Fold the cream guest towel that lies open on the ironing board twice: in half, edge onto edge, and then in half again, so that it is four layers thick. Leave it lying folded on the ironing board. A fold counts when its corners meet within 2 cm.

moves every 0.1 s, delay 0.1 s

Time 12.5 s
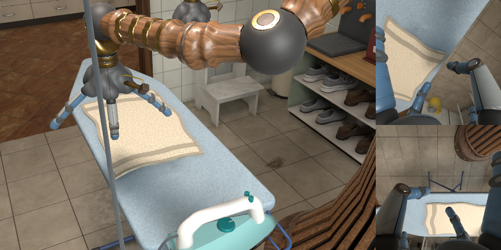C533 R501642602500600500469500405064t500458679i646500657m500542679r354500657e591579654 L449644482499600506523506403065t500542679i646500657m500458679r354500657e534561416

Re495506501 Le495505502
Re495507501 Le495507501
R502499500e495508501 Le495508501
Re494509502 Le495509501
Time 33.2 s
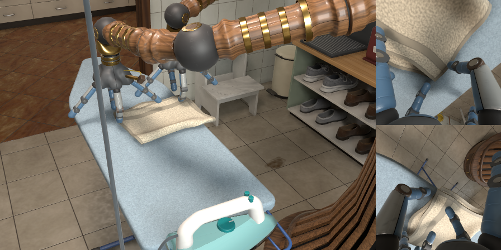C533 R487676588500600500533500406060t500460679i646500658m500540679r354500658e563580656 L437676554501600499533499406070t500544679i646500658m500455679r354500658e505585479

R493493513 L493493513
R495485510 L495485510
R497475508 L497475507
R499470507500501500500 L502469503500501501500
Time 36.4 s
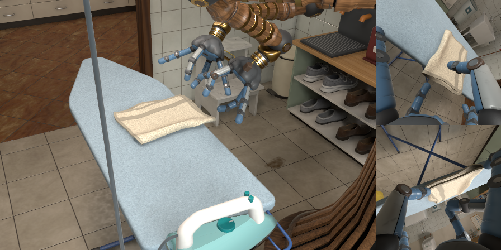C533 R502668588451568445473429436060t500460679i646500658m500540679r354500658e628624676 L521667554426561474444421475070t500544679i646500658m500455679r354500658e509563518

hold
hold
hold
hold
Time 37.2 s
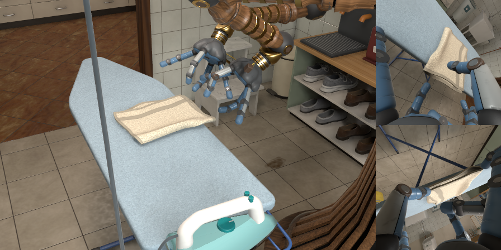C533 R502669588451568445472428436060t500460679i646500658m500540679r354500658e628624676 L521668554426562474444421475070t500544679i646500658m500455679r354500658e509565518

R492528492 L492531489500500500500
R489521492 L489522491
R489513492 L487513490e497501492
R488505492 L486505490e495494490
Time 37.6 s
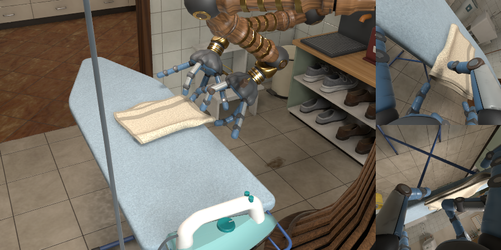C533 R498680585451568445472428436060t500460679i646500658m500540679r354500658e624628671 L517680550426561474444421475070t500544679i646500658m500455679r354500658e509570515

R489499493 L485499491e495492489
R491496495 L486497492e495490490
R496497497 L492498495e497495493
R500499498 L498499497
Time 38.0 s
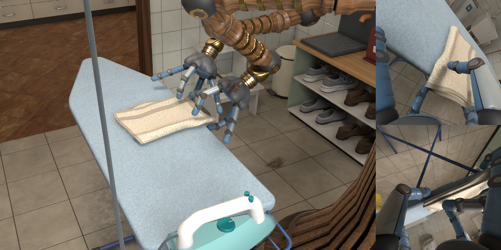C533 R494680582451568445472429436060t500460679i646500658m500540679r354500658e620628670 L510680547426562474443421475070t500544679i646500658m500455679r354500658e507567511

hold
hold
L500499499
hold
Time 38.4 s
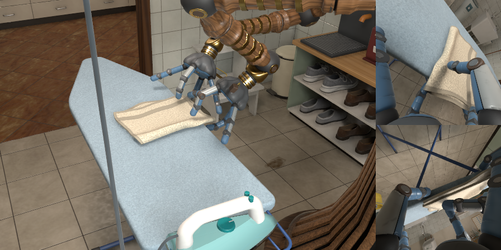C533 R494680582451568445472428436060t500460679i646500658m500540679r354500658e620628670 L510680546426562474443421475070t500544679i646500658m500455679r354500658e507567511

R500499498 L499499498
hold
hold
hold
R502496500t500505500m500495500 L504496501t500495500m500504500
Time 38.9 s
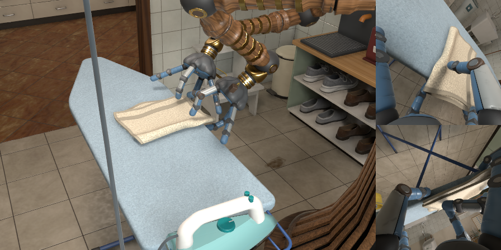C533 R493680582451568445472429436060t500460679i646500658m500540679r354500658e620628670 L510680546426562474443421475070t500544679i646500658m500455679r354500658e507567511

R503493501 L506492502
R503492502t500505500m500495500 L505490501t500495500m500505500
R502491501t500505500m500495500 L503491500t500495500m500505500
R500491500t500505500m500495500 L502491499t500495500m500505500
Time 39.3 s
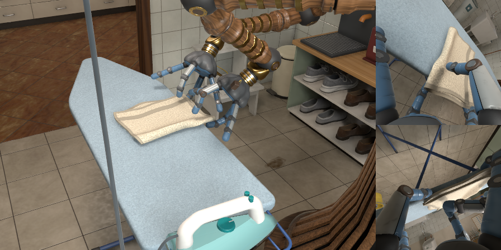C533 R494678583451568445472429436050t500466679i646500658m500535679r354500658e621627671 L511677547426562474443421475061t500539679i646500658m500459679r354500658e507565511

R499492500t500505500m500495500 L502491499t500495500m500505500
R498494499t500505500m500494500 L502493499t500495500m500505500
R497496498t500505500m500495500 L501496499t500495500m500505500
R496499498t500505500m500494500 L500499499t500495500m500505500
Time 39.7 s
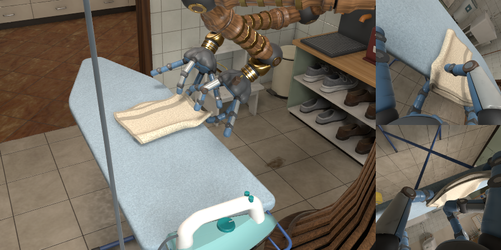C533 R493675583451568445472429436038t500472679i646500658m500529679r354500658e619626671 L512674547426562474443421475048t500533679i646500658m500465679r354500658e507564511

R496501498t500505500m500494500 L499501498t500495500m500505500
R496501498t500505500m500494500 L499502498t500495500m500505500
R496501498t500505500m500494500 L499502498t500495500m500505500
R498501499t500505500m500494499 L500502498t500495500m500505500
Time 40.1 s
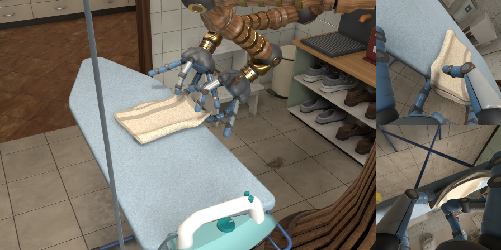C533 R491675583451568445472429436025t500478679i646500658m500523679r354500658e617626671 L511674547426562474443421475037t500526679i646500658m500470679r354500658e507564510

R501501501t500505500m500494499 L501502499t500495500m500505500
R502502501t500505500m500494500 L502502499t500495500m500505500
R502502501t500505500m500495500 L503502500t500495500m500505500
Rt500505500m500495500 L503502500t500495500m500506500
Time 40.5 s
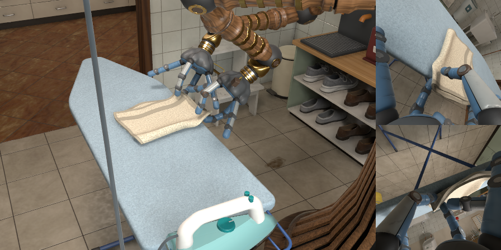C533 R491677584451568445472428436012t500484679i646500658m500516679r354500658e618627671 L511676547426562474443421475025t500520679i646500658m500476679r354500658e507565511

Rt500505500m500494500 L503502499t500495500m500506500
Rt500506500m500494500 L502502499t500495500m500506500
Rt500506499m500493499 L502502499t500494500m500506500
Rt500508498m500491500 Lt500494500m500506500
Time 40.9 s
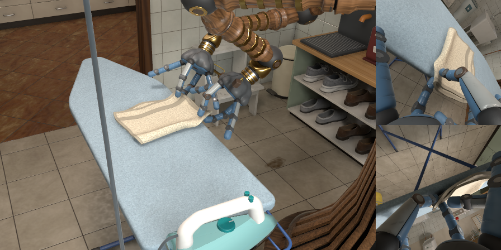C533 R491677584451568445472428436006t500488681i646500658m500513681r354500658e618627671 L512677547426562474443421475012t500514679i646500658m500482679r354500658e507566511

Rt500507496i499500501m500491495 Lt500494499m500507499
Rt500513493i494500505m500483490r503500503 Lt500493499m500507499
Rt500518490i492500506m500477485r507500506 Lt500492499m500508499
Rt500517491i492500506r508500506 Lt500494497m500508496
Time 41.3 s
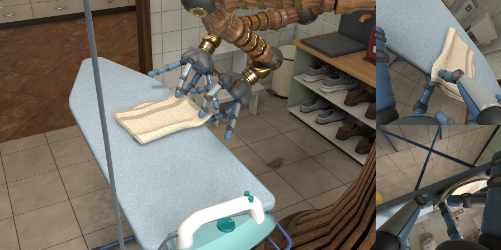C533 R491677584451568445472428436004t500489681i643500660m500512682r355500659e618627671 L513677547426562474443421475006t500511681i646500658m500485681r354500658e507566511

Ri492500506r508500506 Lt500488493i495500504m500516491r503500502
Ri492500506r508500506 Lt500483490i493500506m500524487r507500506
Ri492500505r508500505 Lt500482490i492500506m500524486r508500507
Ri492500505r508500505 Li492500506m500524487r508500506
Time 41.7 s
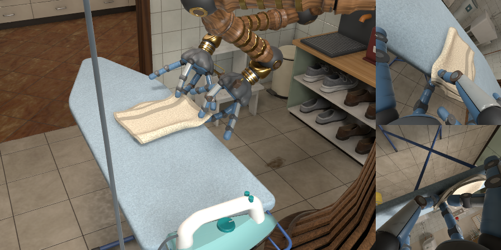C533 R491677584451568445472428436003t500490681i633500668m500513682r365500667e618627671 L512677547426562474443421475005t500511681i641500662m500487681r358500661e507566511

Ri492500505r508500505 Li492500506r508500506
R499497498i492500505r508500505 L500496499i492500505r508500506
R495487496i491500505r508500505 L496486496i492500505r508500505e497486495
R491478494501501499500i492500504r508500504 L492477493i492500505r508500505e495476491
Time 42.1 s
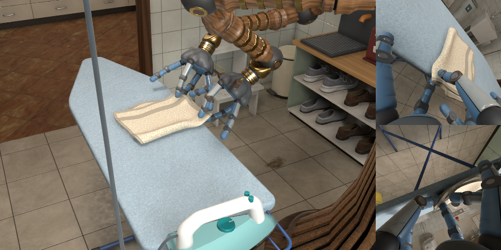C533 R491676584451568445472428436003t500490681i623500673m500513682r375500673e617626671 L512675547426562474443421475004t500511681i631500669m499487681r367500668e507564511

R488474491501502498500 L488473492501499499500i492500505r504500503
R485472488500503496500i496500502e471484500 L484471490501498498500i491500505r506500503
R480469486501505494500r503500501e462478498 L479468487502497497500i491500504r504500502
R476468484501506493500e456476493 L476466485504496496500i493500503r499500499
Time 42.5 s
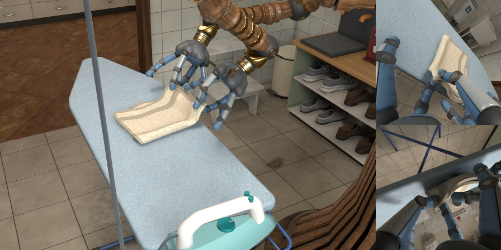C533 R484664580452571448466430437003t500490680i616500677m500513682r382500676e605619671 L506663544428564473442423474004t500511682i621500674m499488681r375500674e504550500

R474470482501508492500r502500501 L474468484505494494500
R474475483502509490500 L474474484506492493500
R476485484502508490500 L477483486507491492500
R479492486501508491500 L480491488508491491500i499500501
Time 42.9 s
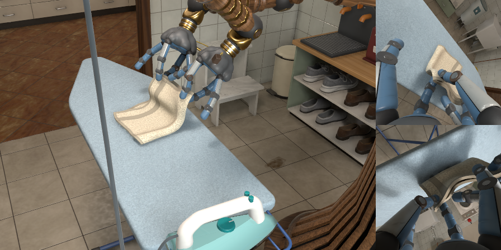C533 R473653573457578455449438440003t500490681i615500677m501512682r384500677e585608665 L495651537437572472439431461004t500511681i616500676m500488681r377500675e502537480

R482496488501509491500 L482494489509490490500t500482490m500521487
R484497489502509491500 L484496490509490489500t500484491m500520488
R485500490502508491500 L485499490509490489500m500520489
R486502491501507492500e474486480 L485502490509489489500t500483491m500521488e503504467
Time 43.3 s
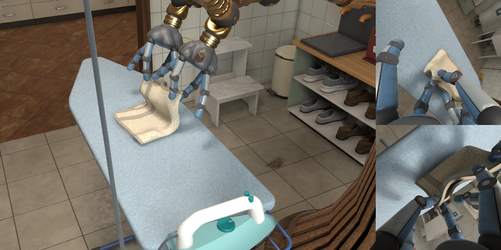C533 R465652568464585461434448446002t500490681i615500677m501512682r384500677e572602656 L487650532453585474436448444004t500510681i616500677m500487681r376500674e503535462

R487506492501507492500 L486506491509489489500m500522487
R489510493502507492500t500516491 L487509493510490490500t500482490m500523486
R489513493501507493500 L487512492510490490500
R488515493501506494500 L486514492509490490500
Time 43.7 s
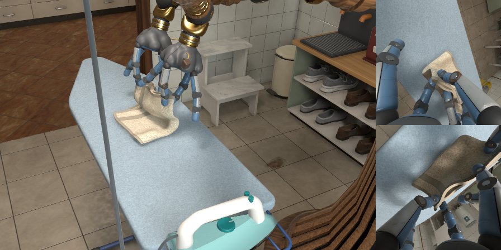C533 R459656565472590466422458453002t500490681i615500677m501512682r384500677e564598647 L481654529472594481440467427004t500510681i616500677m501487682r376500674e505540448

R488518492501505494500 L486517491508491491500
R487519492501505495500 L486518491507493493500
R488517492 L486516491504496496500e501517493
R488515493 L488515493m499524486e500510498
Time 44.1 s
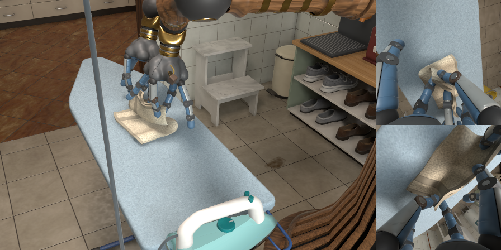C533 R453665561478592469415466459002t500490681i615500677m502512682r384500677e558599637 L475662525486598489447483417004t500509681i616500677m501486682r376500674e507549441

R489514494 L489513494
R491512495 L491511494
L495506496
R500500500
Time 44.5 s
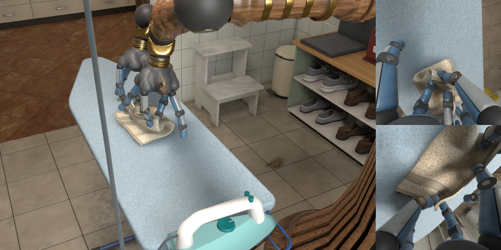C533 R448671558478592469415466459002t500490681i615500677m502512682r384500677e556600631 L470668522487599489447484417004t500509681i616500677m501486682r376500674e507552440

hold
hold
hold
hold
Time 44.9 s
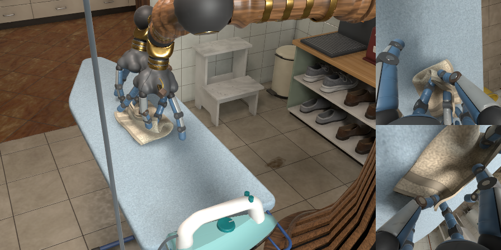C533 R448671558477592469416465459002t500490681i615500677m502512682r384500677e556600631 L470668522486598489447483417004t500509681i616500677m501486682r376500674e507552440

R501499501 L502499501
L503499502
R502498502
hold
hold
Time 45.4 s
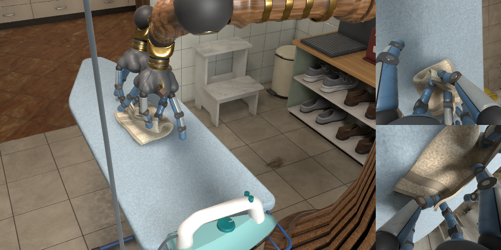C533 R448671559477592469416465459002t500490681i615500677m502512682r384500677e556600632 L470668522486598489447483417004t500509681i616500677m501486682r376500674e507552440

R498499498e494494492 L499499498
R494499495 L497499497
R493499495 L496499496
R494499496 L496499496
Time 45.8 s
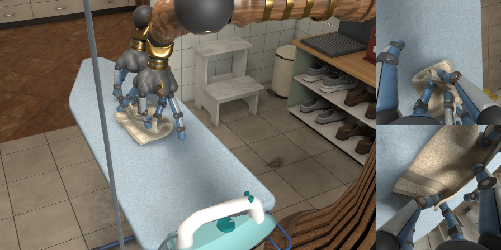C533 R446671557477592469416465459002t500490681i615499677m502512682r384500677e554598629 L469668521486598489447483417004t500509681i616500677m501486682r376500674e507552440

R497498498
hold
hold
hold
